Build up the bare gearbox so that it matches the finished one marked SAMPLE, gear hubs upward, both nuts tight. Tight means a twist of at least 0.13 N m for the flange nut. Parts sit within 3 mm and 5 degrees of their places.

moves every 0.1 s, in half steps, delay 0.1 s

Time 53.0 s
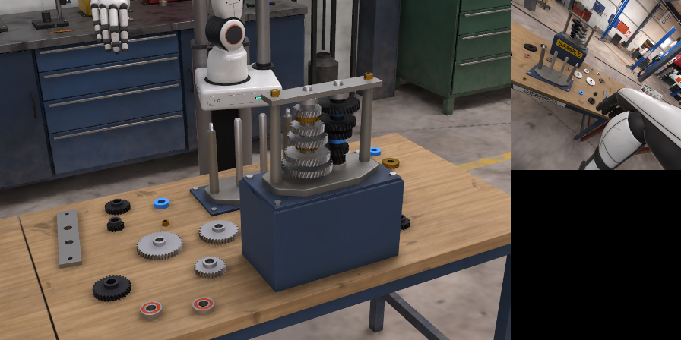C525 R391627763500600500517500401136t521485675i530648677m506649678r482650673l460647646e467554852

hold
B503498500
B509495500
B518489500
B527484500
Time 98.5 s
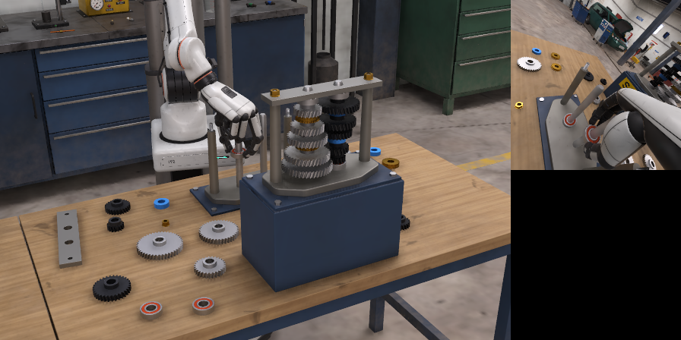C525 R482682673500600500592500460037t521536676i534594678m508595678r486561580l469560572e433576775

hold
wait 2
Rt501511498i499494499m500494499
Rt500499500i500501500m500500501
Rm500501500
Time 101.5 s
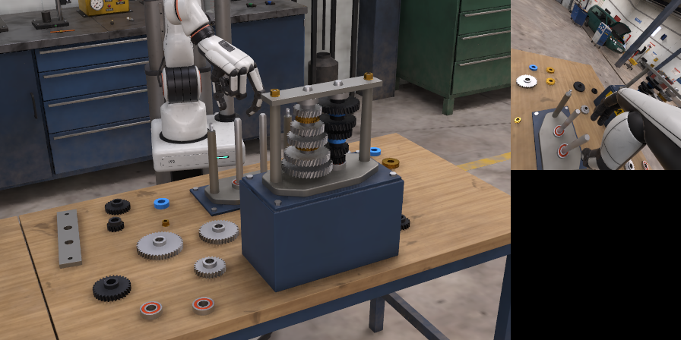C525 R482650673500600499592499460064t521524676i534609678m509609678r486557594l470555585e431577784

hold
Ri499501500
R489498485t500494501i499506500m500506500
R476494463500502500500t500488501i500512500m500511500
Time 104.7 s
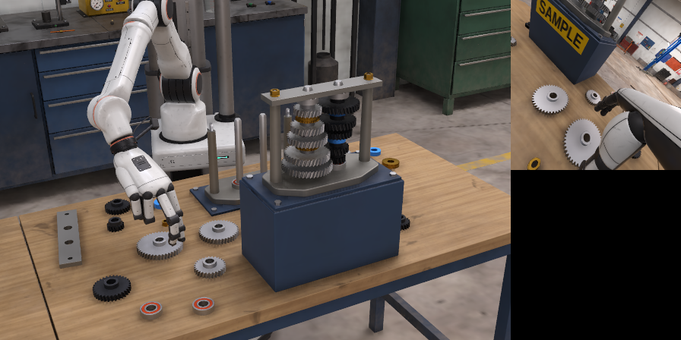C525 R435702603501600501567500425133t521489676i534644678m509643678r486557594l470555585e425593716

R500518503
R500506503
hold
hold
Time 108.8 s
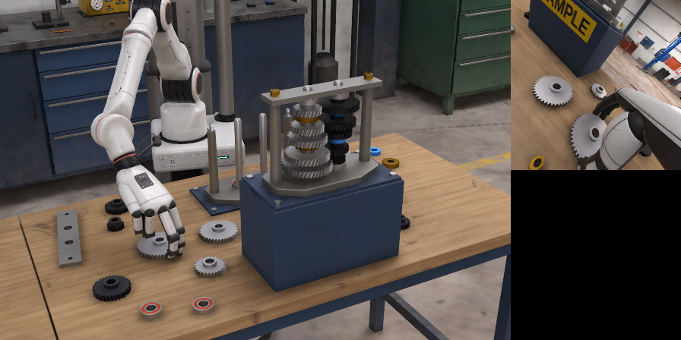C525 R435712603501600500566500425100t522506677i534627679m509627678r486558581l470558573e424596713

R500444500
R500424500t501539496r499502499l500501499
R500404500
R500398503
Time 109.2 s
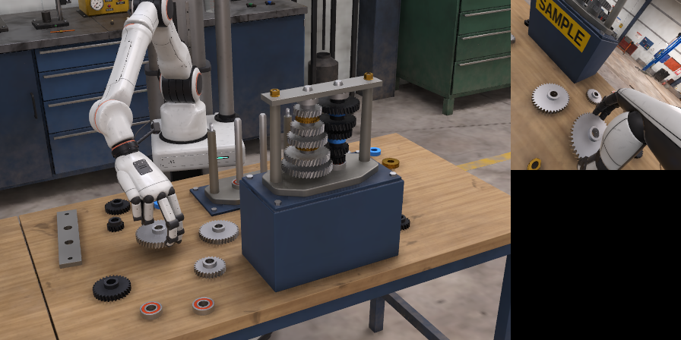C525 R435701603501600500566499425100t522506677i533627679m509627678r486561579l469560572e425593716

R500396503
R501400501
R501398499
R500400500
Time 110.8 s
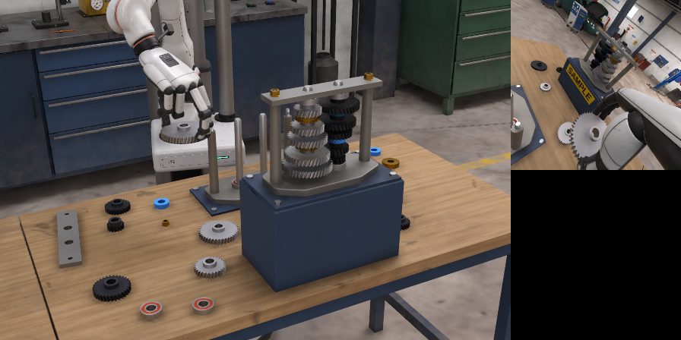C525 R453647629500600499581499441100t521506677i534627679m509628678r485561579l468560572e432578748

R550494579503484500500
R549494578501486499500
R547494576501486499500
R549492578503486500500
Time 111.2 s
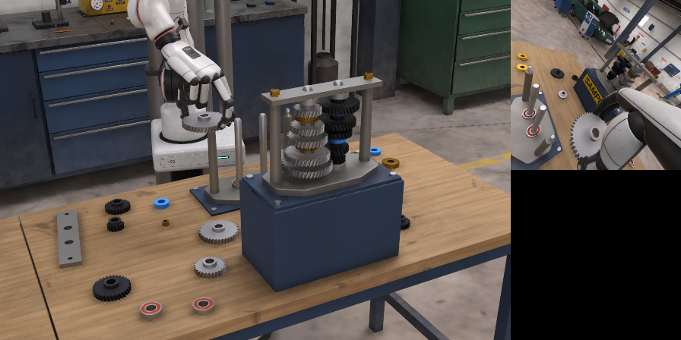C525 R464647646500600499587499450100t521506677i534627679m509628678r485561579l468560572e434576761

R549492578503488500500
R549494578501490499500
R546498572501492499500
R541500563501494499500
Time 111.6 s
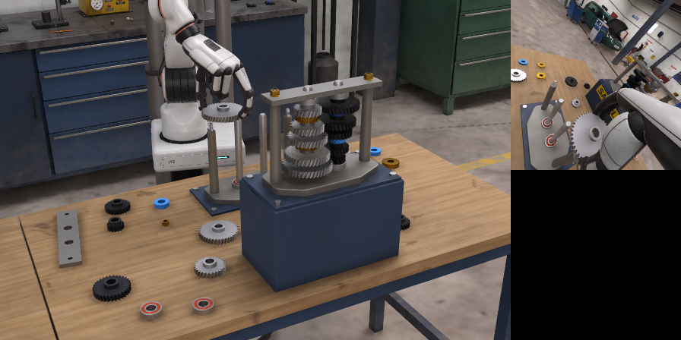C525 R475647663500600499591500458100t521506677i534627679m509628678r485561579l468560572e433576775

R533508550501496499500
R525514541
R514516523
R506514511
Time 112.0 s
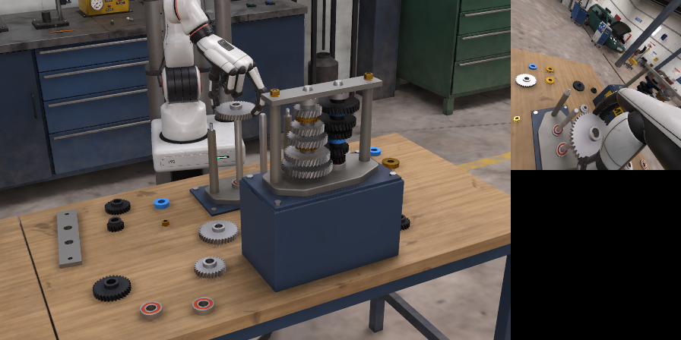C525 R482651673500600499592500460100t521507677i534627679m509628678r485561579l468560572e431577784

R500506503
hold
hold
hold
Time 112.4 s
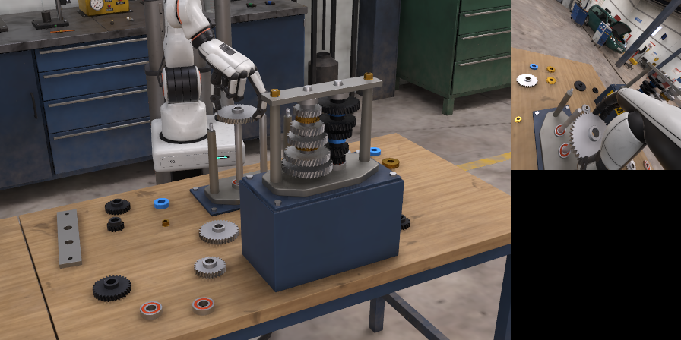C525 R482653674500600500592500460100t521507677i534627679m509628678r485561579l468560572e431577784

R499492501
hold
R499496501
R497500500501498501500
R496504502
R497504500
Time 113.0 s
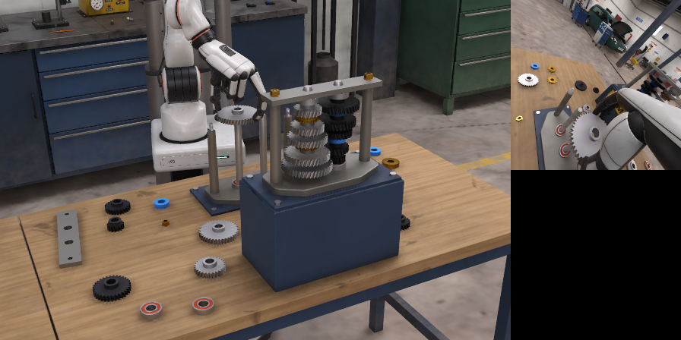C525 R482654674500600500592500460100t521507677i534627679m509628678r485561579l468560572e431577783

R499502501
R499502501
R497502503
R497502503
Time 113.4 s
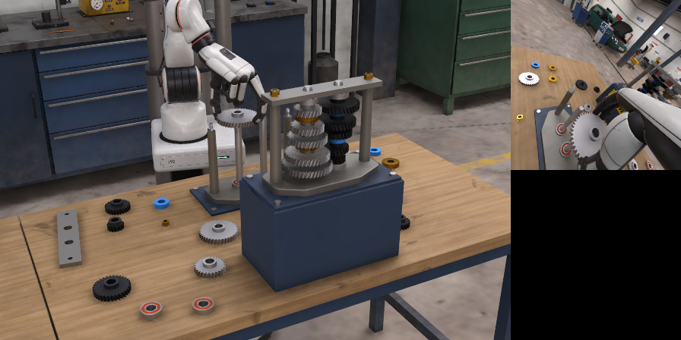C525 R482656674500600500592500461100t521507677i534627679m509628678r485561579l468560572e431577783

R499502501
R499504501
R499504501
R499502501
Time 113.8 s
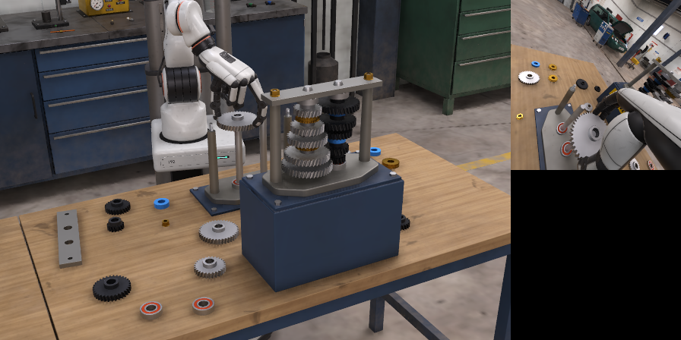C525 R482658674500600500592500460100t521507677i534627679m509628678r485561579l468560572e431577783

R497502503
R497502503
R499502501
R499504501
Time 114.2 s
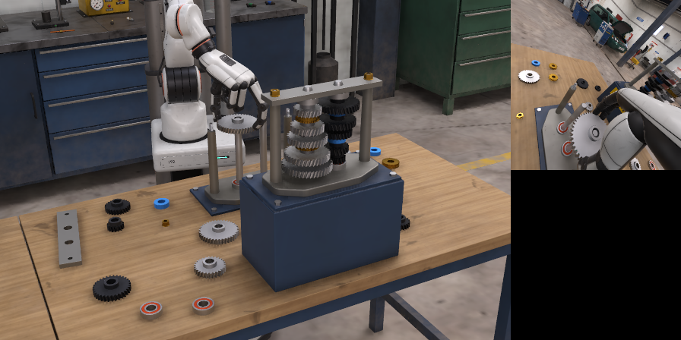C525 R482660674500600500592500460100t521507677i534627679m509628678r485561579l468560572e431577782

R499504501
R497504503
R497504503
R499504501
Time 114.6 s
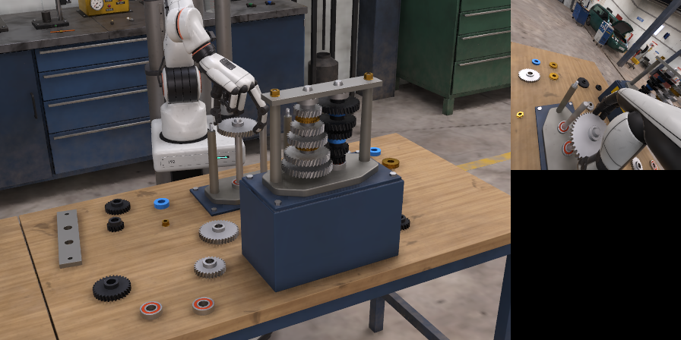C525 R482663674500600500592500461100t521507677i534627679m509628678r485561579l468560572e432577782

R499504501
R499504501
R499504501
R499504501
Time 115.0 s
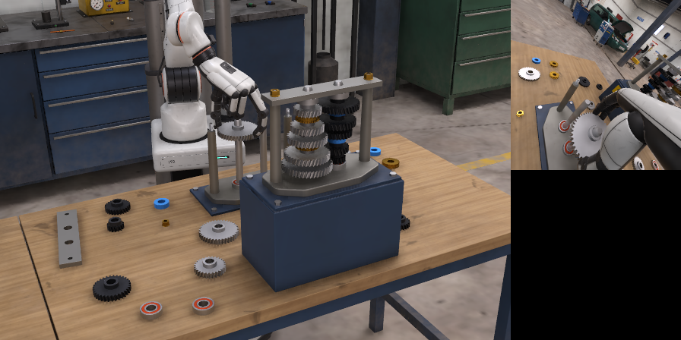C525 R482665674500600500592501461100t521507677i534627679m509628678r485561579l468560572e432576781

R499502501
R499502501
R497504503
R497506503
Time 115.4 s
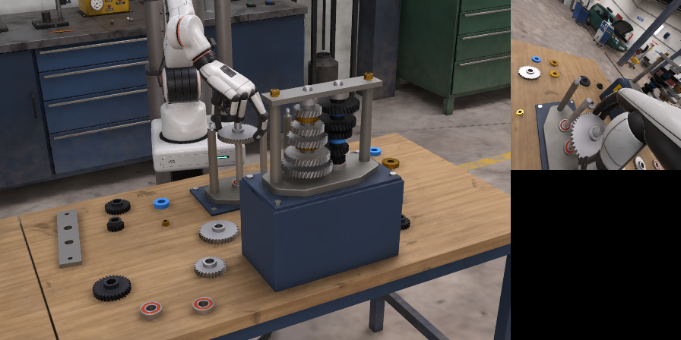C525 R482668674500600500592500460100t521507677i534627679m509628678r485561579l468560572e432576781

R499504501t503538497i498481500
R499504501
R497504503
R497504503
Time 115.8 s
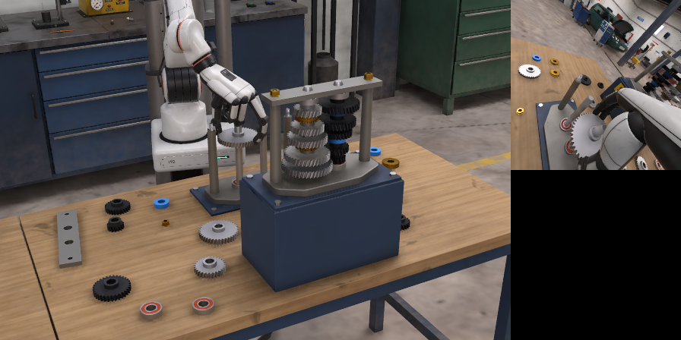C525 R482670674500600500592500461100t521507677i533627679m509628678r485561579l468560572e432576780

R499504501
R499506501
R497506503
R497504503
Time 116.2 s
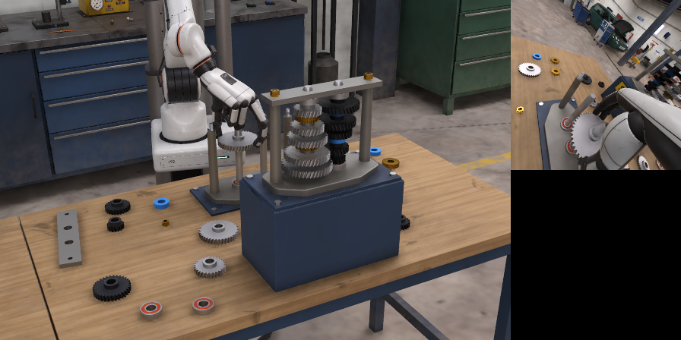C525 R482673674500600500592500461100t521507677i533627679m509628678r485561579l468560572e432576779

R497502503
R497504503
R497504503
R497504503
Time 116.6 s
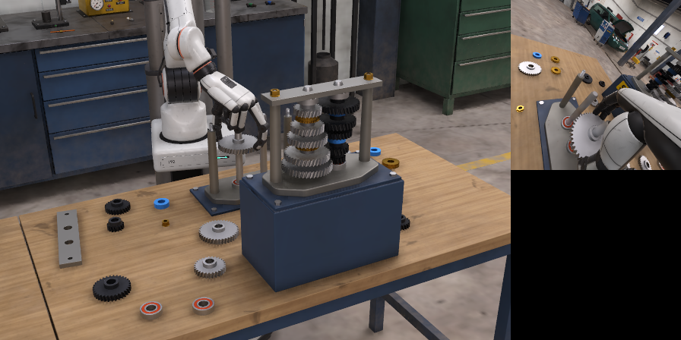C525 R482675674500600500592500461100t521507677i533627679m509628678r485561579l468560572e432576778

R497504503
R497506503
R497504503
R497504503
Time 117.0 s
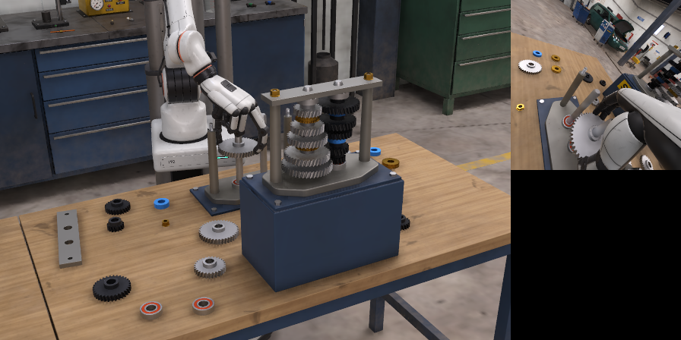C525 R482678674500600500592500460100t521507677i533627679m509628678r485561579l468560572e432576777

R497504503
R497506503
R499506504
R499504504
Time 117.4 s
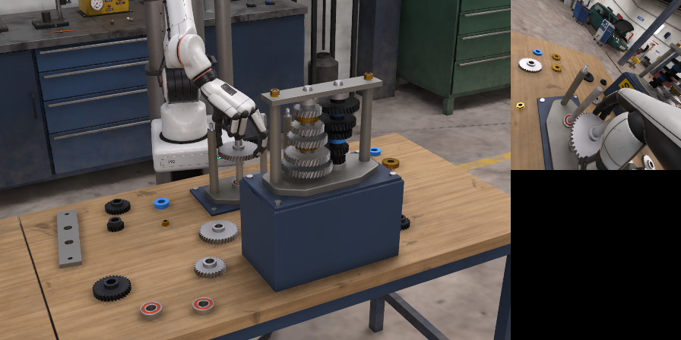C525 R482680674500600500592500460100t521507677i533627679m508628678r485561579l468560572e433576777

R497504503
R497506503
R497506503
R499504504
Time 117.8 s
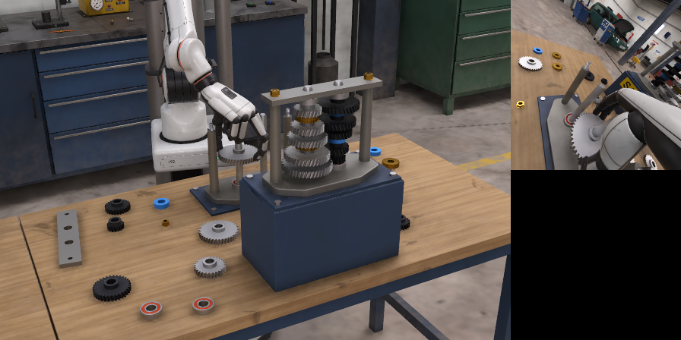C525 R482683674500600500592500460100t521507677i533627679m508628678r485561579l468560572e433576775

hold
hold
hold
R499492501t504538497
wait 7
R499498501t502527499i498487500m501486499
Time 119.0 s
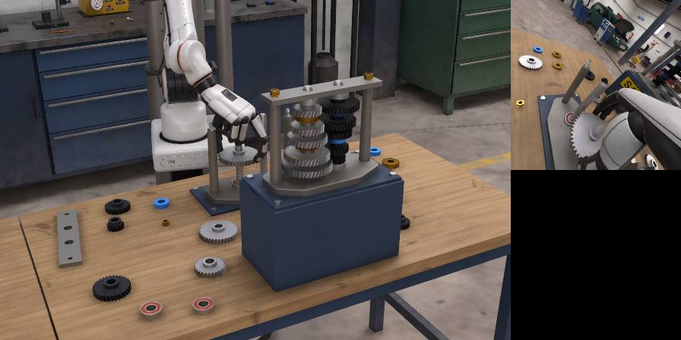C525 R482684674500600500592500460100t521507677i533627679m508628678r485561579l468560572e433576775

Rt501508500i499496500m500496500
Rt500499500i500501500m500501500
Rt500497500i500502500m500502500
Rt499487500i501510500m500509500r500499502l500499502
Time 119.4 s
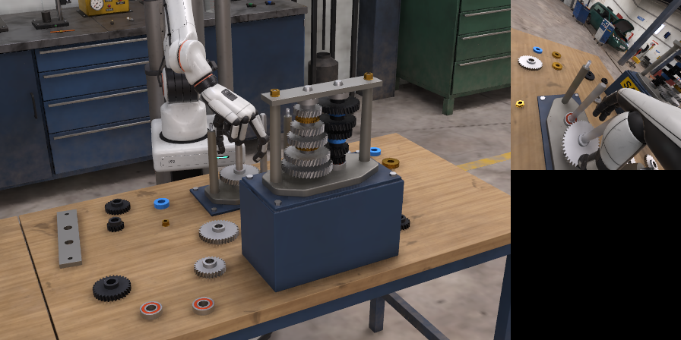C525 R482683674500600500592500460096t522510677i533627679m508627678r485561579l468560572e433576775

Rt500486500i501513500m500511500r500497509l501496505
Ri500509499r500498506l501497508
Ri500503499r501496506l501499504
Rr501497505l501500502
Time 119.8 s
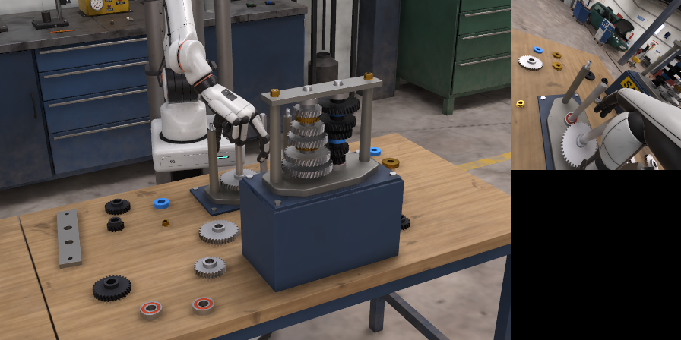C525 R482684674500600500592500460124t521494677i534639678m509638678r485558586l469556579e433576775

Rl501500502
R499496501r500500503
R499484501l500500502
R497470500r500501502l500500502
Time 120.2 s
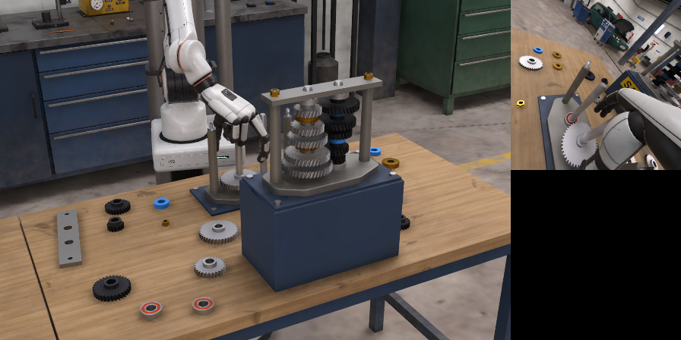C525 R482683674500600500592500460124t521493677i534639678m509639678r486555591l470556581e433576775

R497456500l500500503
R499446501r499501502
R499434501l500499502
R499424501l501499501
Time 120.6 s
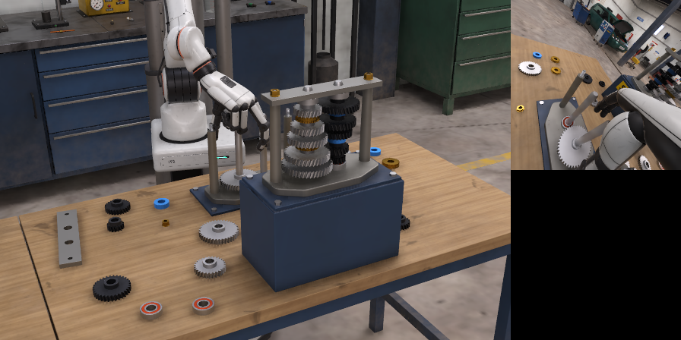C525 R482673674500600500592500460124t521493677i534639678m509639678r486557593l469556584e432576779

R499420499
R499420499
R499426499
R499438499
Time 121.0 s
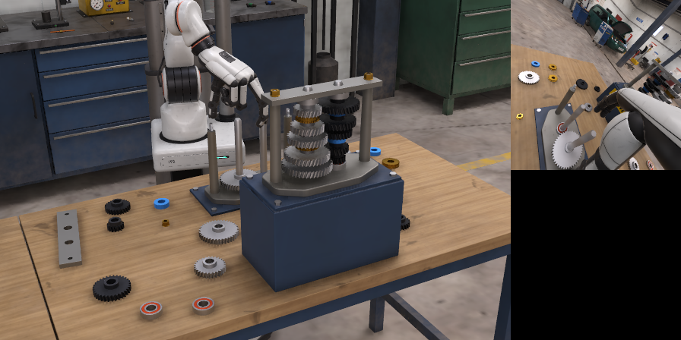C525 R482656674500600500592500460124t521493677i534639678m509639678r486557594l470555585e431577783

R500464500
R500488500501500499500
hold
hold
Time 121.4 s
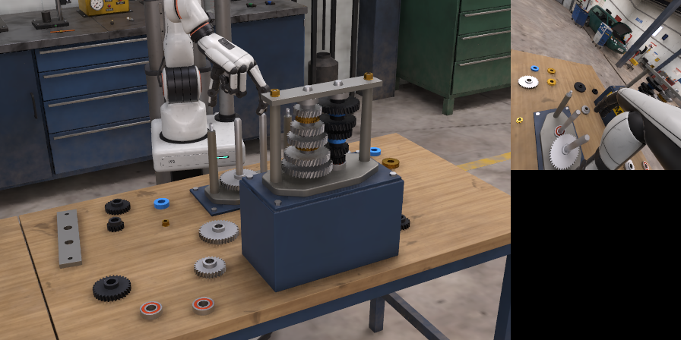C525 R482650674500600500592500460124t521493677i534639678m509639678r486557594l470555585e431577784

hold
hold
R497500500
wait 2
R494498498t500499499i500499500
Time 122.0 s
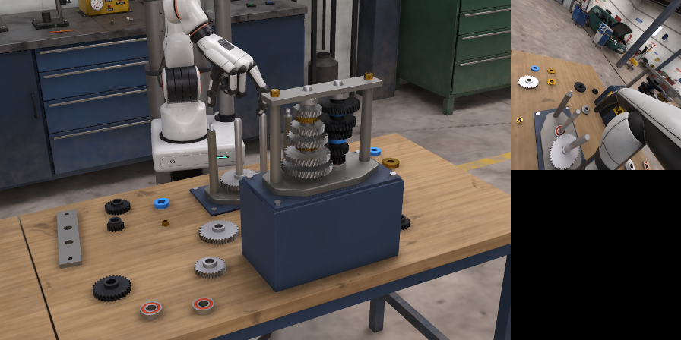C525 R482650674500600500592500460124t521493677i534639678m509639678r486557594l470555585e431577784

R477496487500504500500t500504499i500493500m500495499
R456494474500506500500t500510499i500488500m500489499
R438492464500508500500t500513500i500487500m500488500
R427492459500512500500t500514500i500487500m500488500
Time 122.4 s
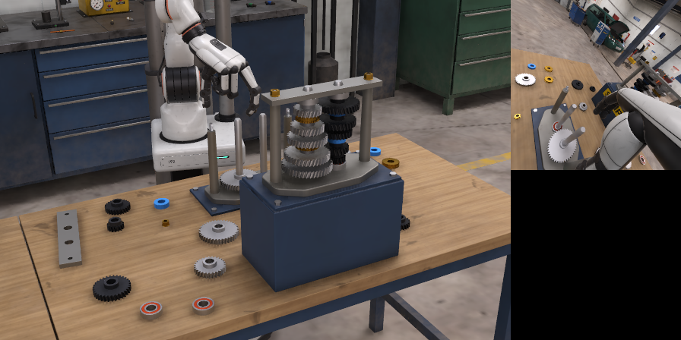C525 R475649670501600500591499458107t522501676i534629678m509630678r486557594l470555585e432577783

R422492458501514501500t500514500i500487500m500488500
R421492457500514503500t500512500i500488500m500488500
R421496454500516503500t500511500i500495500m500488500
R421498454499518501500t500503500i500495500m501495500
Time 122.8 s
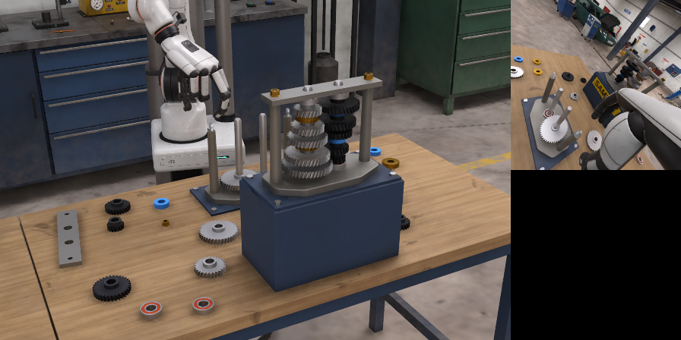C525 R458647660501600500586499448075t522518676i533613678m508615678r486557594l470555585e434576777

R421500454499518501500t500503500i500496500m501496500
R419500455500518503500t500503500m500498500
R422500455500520503500t499500500i501500500m500499500
R422500455499520501500t500505500i500497500m500497500r500501499l500500499
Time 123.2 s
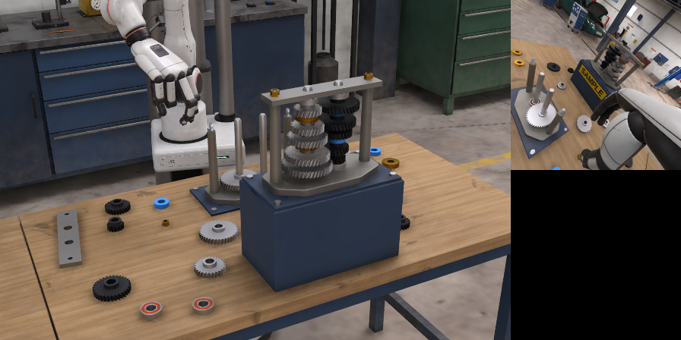C525 R441647650501600501578499437065t522522676i534609678m509609678r486557594l470555585e434576769

R422500455499520501500t500502500i500499500m500499500r500501500l500500499
R419498455499520501500t500504500i499498500m500498500r500500499
R421498457500518503500t500499500i500501500m500501500r500500501l500500501
R421502457499518504500t500499500
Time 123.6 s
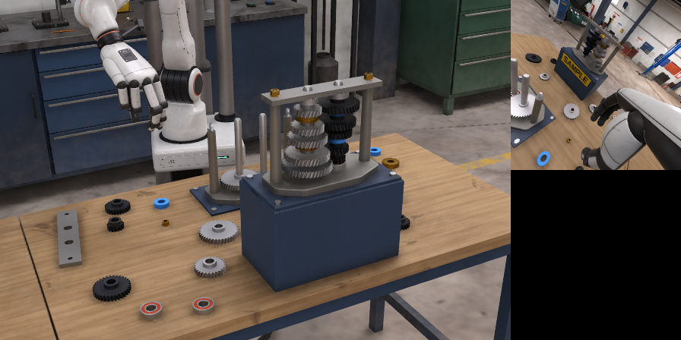C525 R423647640502600501567499426061t521525676i533607678m509607678r486557593l470556584e431576760

R424512457497518503500
R427526459499518501500
R440548465499516501500
R456568474497514503500
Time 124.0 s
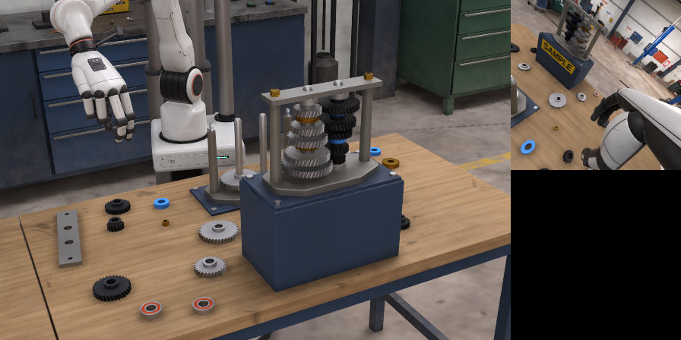C525 R407651631501600501557500418063t521524676i534608678m509608678r486557594l469556585e426578750

R477582487497512503500
R490588496499510501500
R500590500499506501500
R503590503
